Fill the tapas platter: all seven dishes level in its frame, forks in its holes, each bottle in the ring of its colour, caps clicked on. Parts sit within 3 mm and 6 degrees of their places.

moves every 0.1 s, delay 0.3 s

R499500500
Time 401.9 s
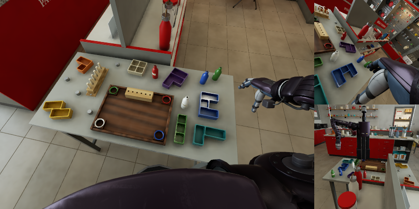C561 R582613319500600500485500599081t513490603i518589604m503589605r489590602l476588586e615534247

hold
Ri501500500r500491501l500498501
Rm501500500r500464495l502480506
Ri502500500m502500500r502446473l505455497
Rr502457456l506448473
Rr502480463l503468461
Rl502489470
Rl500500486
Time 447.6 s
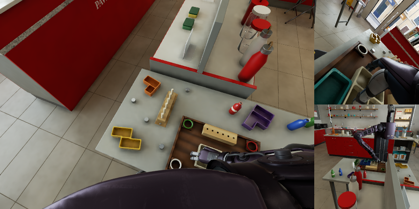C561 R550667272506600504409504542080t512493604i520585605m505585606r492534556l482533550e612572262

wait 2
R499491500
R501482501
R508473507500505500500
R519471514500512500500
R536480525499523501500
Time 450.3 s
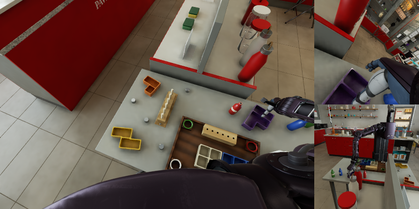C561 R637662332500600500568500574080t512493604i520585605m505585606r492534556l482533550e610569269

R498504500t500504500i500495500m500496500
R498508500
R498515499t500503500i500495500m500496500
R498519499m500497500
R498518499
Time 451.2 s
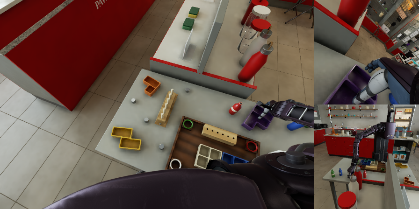C561 R636670332500600500568500574070t512497605i520579605m505580606r492534556l482533550e607576272

Rt500505501i500498500m500498500r500500499l501500500
Rt500512500i500496500m500496500r500500498l500500499
Rt500494499i500505500m500504500r500500501l500500501
hold
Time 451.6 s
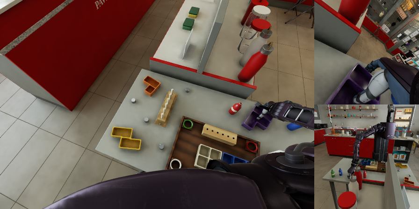C561 R636671332500600500568500574063t512501605i520576606m505577605r492534555l482533549e607577272

Rm500504500
R499499499
hold
hold
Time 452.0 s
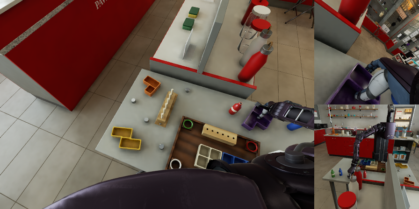C561 R636671332500600500568500574062t512503605i520578606m505577605r492534555l482533550e607577272

hold
Rt502512500i498490500m498488500
Rt503525500i499483500m498488501
Rt504532499i500483500m498485499
Rt503529497i501483498m499485497
Rt503533494i501483498m500484496
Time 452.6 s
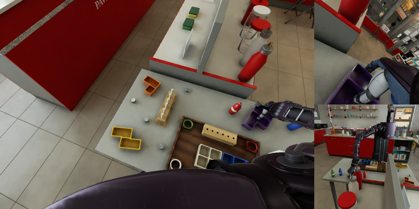C561 R637671332500600500568500574062t513502605i519577606m505577606r492534556l482533550e607576272

Rt501533494m500484496
Rt500533494m500484496
hold
hold
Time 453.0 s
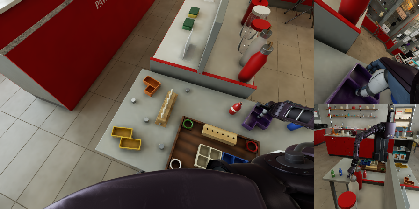C561 R637671332500600500568500574045t514512607i520569606m503569606r492534556l482533550e607576272

R498492499501499500500
R495482498501497500500
R489464495501489499500
R480452491500480499500
R471449487500471500500
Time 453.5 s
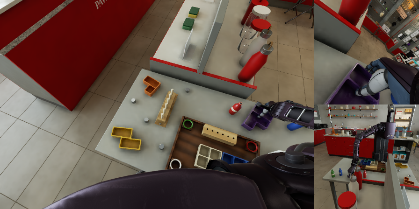C561 R636670331499600500567501574045t514512607i520569606m502569606r492534556l482533550e607576272

R464458484500465501500
R460474483499461501500
R460489483499461500500
R460498483499460500500
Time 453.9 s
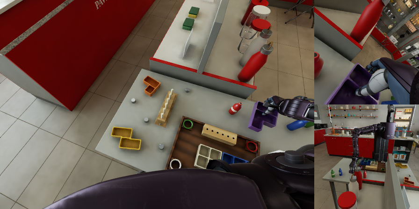C561 R628653328500600500544499590045t514512607i521569606m502569606r492534556l482533550e613561264

R460500482500460501500
R460500481500460501500
R460500482500461501500
R460500482500460500500
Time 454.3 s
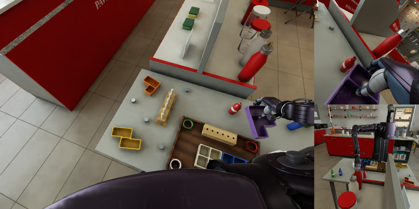C561 R614649322501600500494500600045t513512607i521569606m502569606r492534556l482533550e615552259

R460500483499460500500
R460499483499460500500
R460500483499461500500
R460499483499461500500
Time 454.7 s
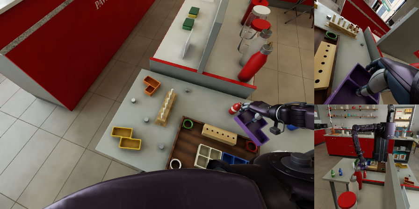C561 R597649315501600501439500579045t513512607i521569606m502569606r492534556l482533550e616552258

R460499484499461500500
R461499484499461500500
R460499484500460500500
R460499484500460500500e496514516
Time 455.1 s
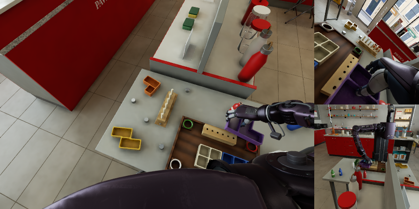C561 R584649309501600500411501545045t513512607i521569606m502569606r492534556l482533550e615554260

R460499483500461500500e493514521
R460498485500461500500e491513525
R461499484499462500500
R461499484500461499500
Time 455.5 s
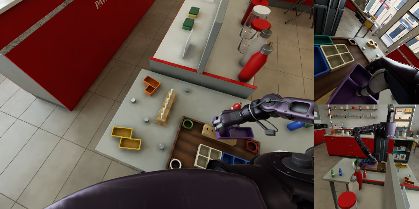C561 R567649302500600501401500487045t513512607i521569606m502569606r492534556l482533550e613560266

R460499483500461499500
R460498484500461500500
R461500484500463500500
R465505485500466500500
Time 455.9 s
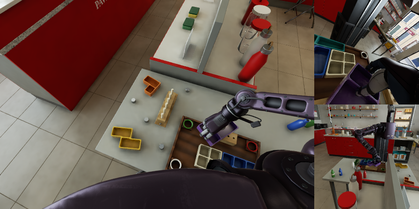C561 R555649297500600501417501444045t513512607i521569606m502569606r492534556l482533550e610564274

R470511487500471500500
R480514491500481500500
R490513495500491500500
R497508498500497500500
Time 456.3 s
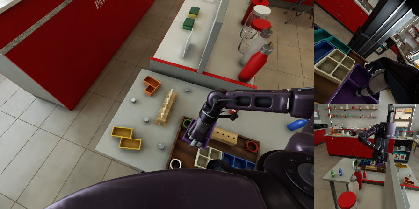C561 R541650291500600501452501412045t513512607i521569606m502569606r492534556l482533550e601572286

hold
hold
hold
R498501499502501499500
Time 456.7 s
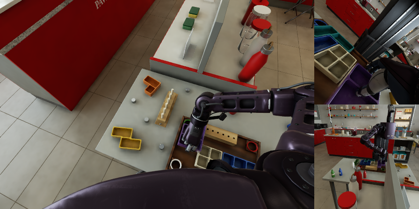C561 R537655289500600501465500406045t513512607i521569606m502569606r492534556l482533550e595577292

R498503499
R498506499503501499500
R498508500503501499500
R498510499
R498510500e496502503
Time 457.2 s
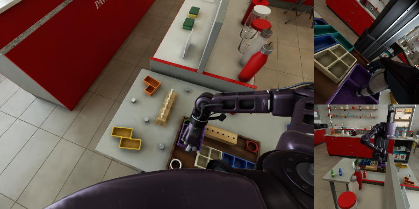C561 R537656289500600502464502407045t513512607i521569606m502569606r492534556l482533550e595578292

R499508500
R499505500
hold
hold
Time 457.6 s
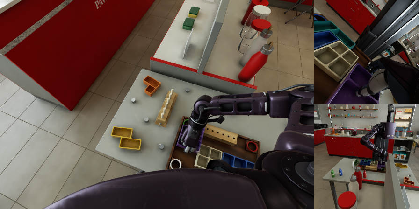C561 R537660289501600504463504407045t513512607i521569606m502569606r492534556l482533550e593579293

hold
R499503500
R500507500
R500512500
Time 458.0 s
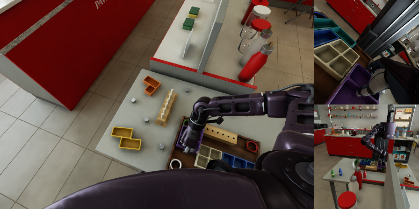C561 R537661289501600504463504407045t513512607i521569606m502569606r492534556l482533550e593580293

R500512500500500501500
R500510501
R500505501
R499502500
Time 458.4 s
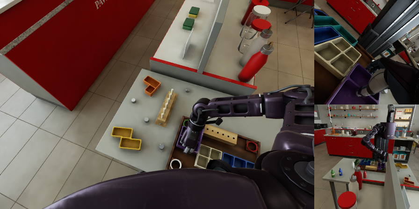C561 R537665290501600504463504407045t513512607i521569606m502569606r492534556l482533550e592582293

hold
hold
hold
Rt500517499i500492500m500492499
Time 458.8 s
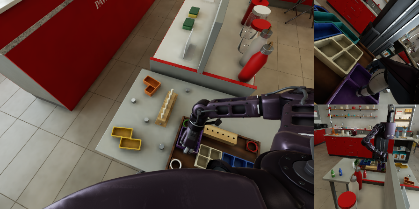C561 R537667290500600504463504407045t513512607i521569606m502569606r492534556l482533550e592582293

Rt501500500i500499500m500499500
Rt500498500i500502500m500502500
Rt500497500i500504500m500504500
Rt499492499i500514499m500514499
Rt499486498i499514499m502516499
Rt500486497m503511499
Rt500491498
Rt500497499
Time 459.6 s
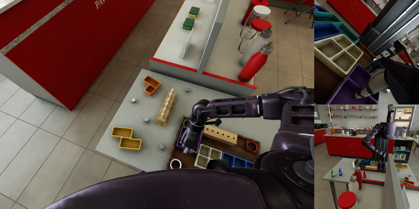C561 R537667290500600504463504407056t513507607i521575607m502575606r492534556l482533550e592582293

Rt500499500
hold
Rm501499500
hold
R499499499
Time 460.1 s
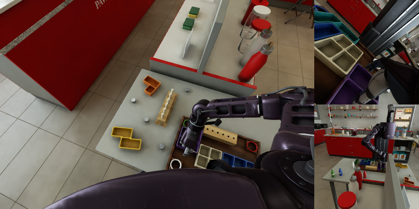C561 R537667290500600504463504407080t513494604i520586605m505586605r492534556l482533550e592582293

R499492499
R498483500
R489473501500499500500
R476469501499498500500
R455477501499495500500
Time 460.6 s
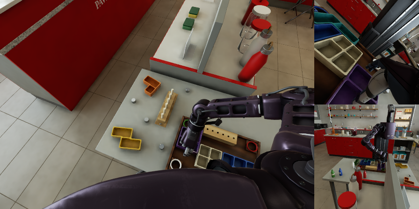C561 R537664290500600504463504407080t513493604i520586605m506585605r492534556l482533550e593581292

R438489502499493500500
R427498503499492500500
R424500503499492499500e431519532
R424500502499492500500e427515527
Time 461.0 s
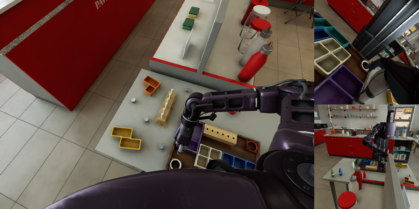C561 R522655291500600503468503405080t513493604i520586605m506585605r492534556l482533550e584582300

R424499502499492500500e424510521
R424499501499492501500e421502516
R426500501499492500500e420499509
R431506502500493500500e425502499
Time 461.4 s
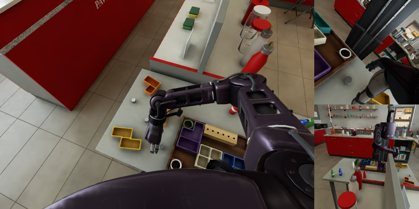C561 R497655291500600502477502403080t513493604i520586605m506585605r492534556l482533550e564587308

R443511501500494500500e434502493
R463514500500496501500e455502491
R482514500
R496510500
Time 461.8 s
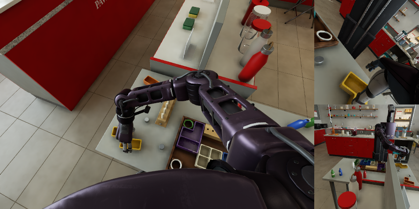C561 R468657292501600500488500401080t513493604i520586605m506585605r492534556l482533550e528589311

hold
R500500500
hold
hold
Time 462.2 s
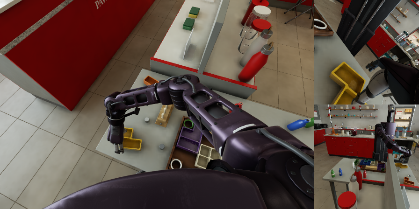C561 R463661293500600500490500401080t513493604i520586605m506585605r492534556l482533550e522590309

R499504499t500505500i500496500m500495500
R499509499e498508494
R499515499i500496500m500495500e496514490
R499519499t500503500i500499500e494515489
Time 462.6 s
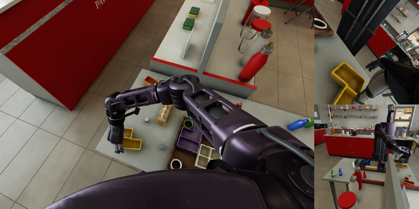C561 R463661293500600500490500401079t513494605i520585605m506585605r492534556l482533550e522590309

R498518499t500516501i499492501m500492500r500500498l500500499e494512490
R499514499t500505500i500498500m500497500r500500499l500499500
R499507499t500497500m500501500r500500501
Rt500492499r500500501l500500501
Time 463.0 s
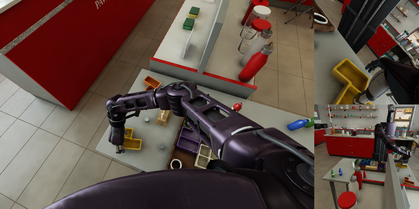C561 R463668293500600500490500401064t513502605i520579606m506578605r492534555l482533550e520595305

hold
hold
hold
hold
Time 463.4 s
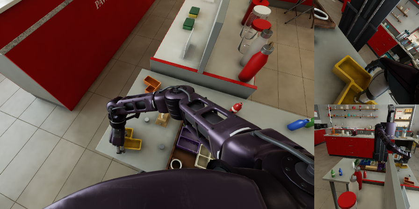C561 R463670293500600500490500401066t513501605i520579606m506579605r492534556l482532550e519596304

hold
R500500499
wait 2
Rt502513500i498489500m498488500
Rt503526500i498484500m497488501
Rt503530499i500483499m498485498
Rt502528497i500484498m499485497
R500500499t502533494i501483498m499484496
Rt501533494i501483498m499484496
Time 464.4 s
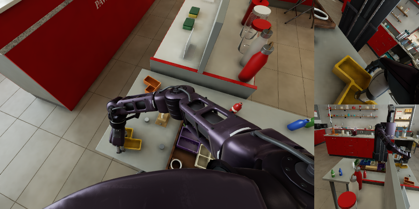C561 R463670293500600500490500401047t514511605i518570606m503570606r492534556l482533550e519596304

Rt500533494
Rt499533494i501483498m500484496
Rt498533494
R500501500
hold
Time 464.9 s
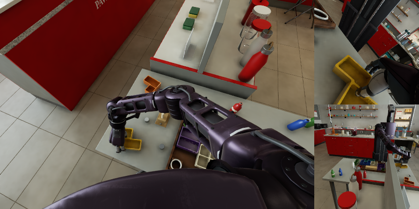C561 R463670293500600501490501401045t514511607i520569606m502569606r492534556l482533550e519596304

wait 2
R501494499
R504484498
R516468493499501500500
R531456487500503500500
R549454480500506500500
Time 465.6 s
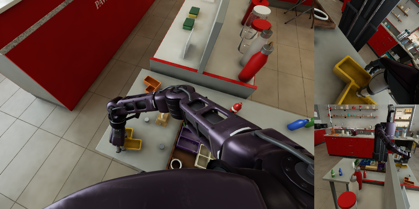C561 R463668292500600501490501401045t512511607i522568606m502569606r492534556l482533550e521595306

R561462475500507500500
R567477472499508499500
R567490472499508499500
R568498472499508499500
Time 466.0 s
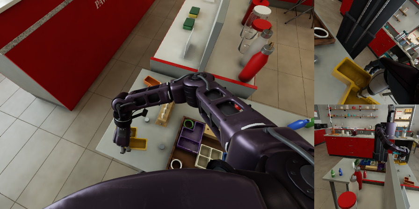C561 R476653287500600501485501401045t510511607i522568606m502569606r492534556l482533550e543587313

R566499472500507500500
R567500472500507499500
R564500473500507499500
R558506475500507499500
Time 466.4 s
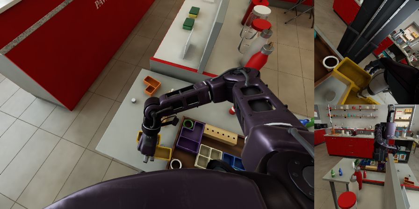C561 R502649277500600501475501403045t510511607i523568606m501569606r492534556l482533550e570584308

R548512479500506499500e543487467
R530515486
R514513494
R503508499
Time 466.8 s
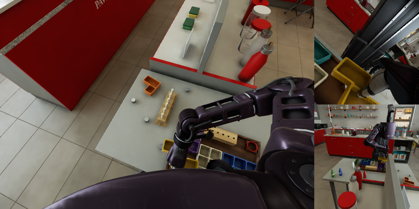C561 R526651268500600501465501406045t510511607i523568606m501569606r492534556l482533550e592579294

hold
hold
R499499499
hold
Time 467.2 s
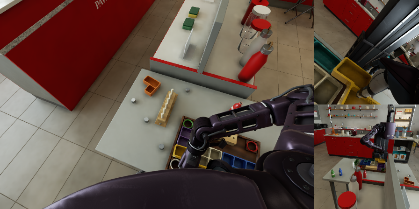C561 R532655265500600501464501407045t510511607i523568606m501569606r492534556l482533550e594579292

R498500499500502499500
R498502500501504498500
R498503499501506497500
R498505499501506497500
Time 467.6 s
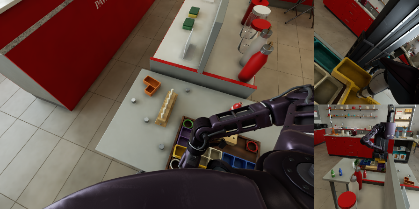C561 R532655265501600501464501407045t510511607i523568606m501569606r492534556l482533550e594579292

R498506499
R499507500
R499507500
R499506499
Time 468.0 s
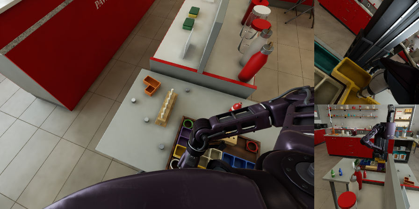C561 R532657265504600502458503409045t510511607i523568606m501569606r492534556l482533550e594580291

R499504499
hold
hold
hold
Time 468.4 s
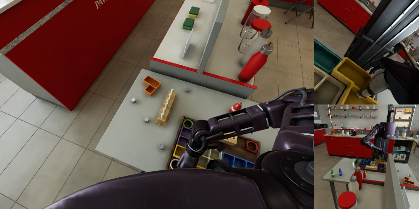C561 R532660265504600502457503410045t510511607i523568606m501569606r492534556l482533550e593582291

R499503500
R499507500
R499511500500500499500
R499513500
R499511499
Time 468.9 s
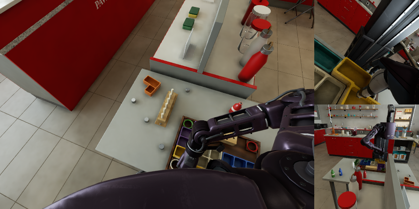C561 R532661265504600502457503410045t510511607i523568606m501569606r492534556l482533550e593583291

R499507499
hold
hold
Rt501526497i499488499m500488498
